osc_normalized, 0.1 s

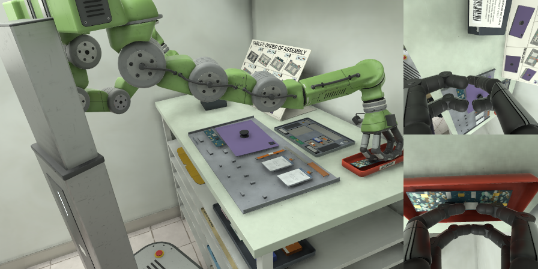R 555 -644 19, -14 -36 -92, 92 -38 1, 15, tips 19 -15 131, 18 16 132, -18 6 130, -18 -6 130. L 470 131 179, 35 -34 -87, 75 -45 48, 0, tips 0 0 147, 18 -11 108, -18 -11 108, -18 11 109. Base. Camera -306 -848 540, 58 68 -45, 72 -68 -12

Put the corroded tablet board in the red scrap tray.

[0.000, 0.000, 0.000, 0.000, 0.000, 0.000, 0.76, -0.001, -0.011, -0.001, 0.000, 0.019, 0.002, 0.000, 0.012, 0.001, 0.000, -0.013, 0.001, 0.000, 0.000, 0.000, 0.000, 0.000, 0.000, 1.00, 0.000, 0.000, 0.000, 0.000, 0.000, 0.000, 0.000, 0.000, 0.000, 0.000, 0.000, 0.000, 0.000, 0.000, 0.000]
